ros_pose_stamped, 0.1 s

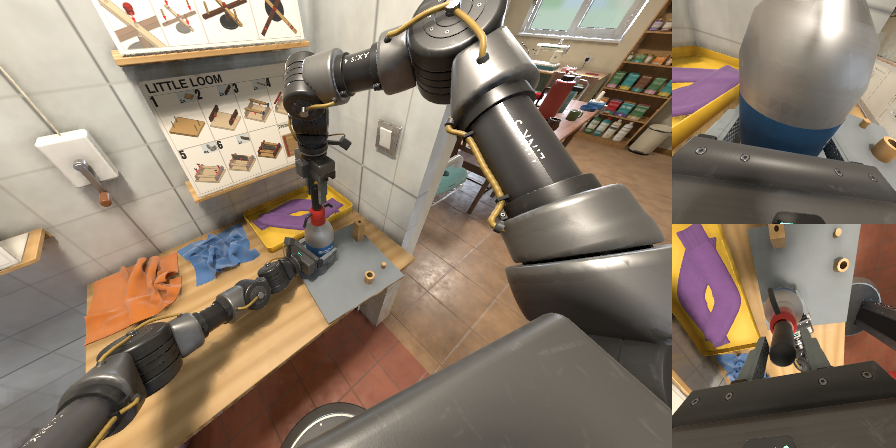R 609 -165 288, 0 0 -100, -96 -29 0, 44. L 616 -175 65, 46 -87 -17, -89 -46 0, 92. Base. Head -22 45. Camera 126 -30 668, 66 -26 -70, -37 -93 0
right_pose: {position: {x: 0.6088, y: -0.1651, z: 0.2878}, orientation: {x: -0.803, y: 0.596, z: 0.000, w: 0.001}}
right_gripper: {position: 0.0444}
left_pose: {position: {x: 0.6155, y: -0.1745, z: 0.0646}, orientation: {x: 0.654, y: -0.395, z: 0.551, w: 0.334}}
left_gripper: {position: 0.0916}
base: {forward: 0.0000, left: 0.0000, turn_left: 0.000}
head: {pan: -0.379, tilt: 0.781}

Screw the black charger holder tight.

right_pose: {position: {x: 0.6095, y: -0.1648, z: 0.2887}, orientation: {x: -0.914, y: 0.406, z: 0.000, w: 0.000}}
left_pose: {position: {x: 0.6162, y: -0.1748, z: 0.0637}, orientation: {x: 0.655, y: -0.396, z: 0.551, w: 0.333}}
left_gripper: {position: 0.0800}
base: {forward: 0.0000, left: 0.0000, turn_left: -0.001}
head: {pan: -0.381, tilt: 0.780}
